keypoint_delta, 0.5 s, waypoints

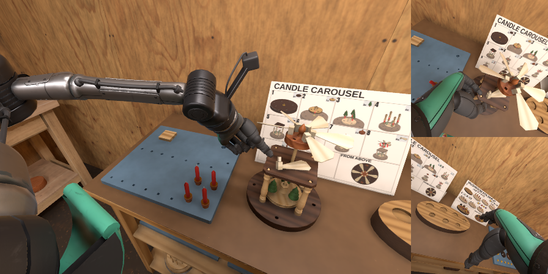R 540 177 -57, 15 97 20, 57 -25 78, 96, tips 15 -12 123, 21 106 124, 4 106 125, -13 107 122, -28 104 102. L 124 285 338, 71 66 -23, 11 -42 -90, 10, tips 15 -29 124, 15 -65 126, 6 -43 74, -10 -40 66, -22 -39 60. Base. Head 36 32. Camera 509, -3 58 81, 100 5 0

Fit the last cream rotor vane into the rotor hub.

R500500500 L501525521520481512519481502t500499500i500500499m500500500r500500500l500500500 B500500500
